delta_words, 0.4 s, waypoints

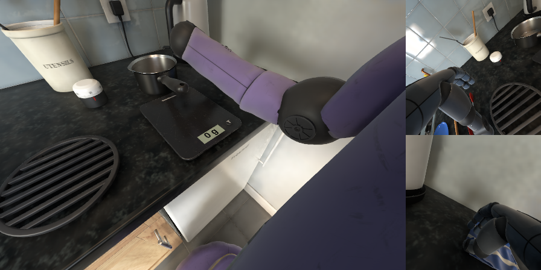R 66 221 495, 19 91 37, 82 -35 46, 22, tips 17 22 105, 26 59 106, 7 59 106. L -280 65 93, 0 100 0, 64 0 -77, 83, tips 17 11 104, 26 -92 107, 7 -92 107. Head -40 48. Camera 248, 0 74 67, 100 0 0

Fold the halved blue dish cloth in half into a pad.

R left 4 down 4 near 3 tipaway 0 close 12t500505500i500492500m500492500 L right 0 tipaway 0
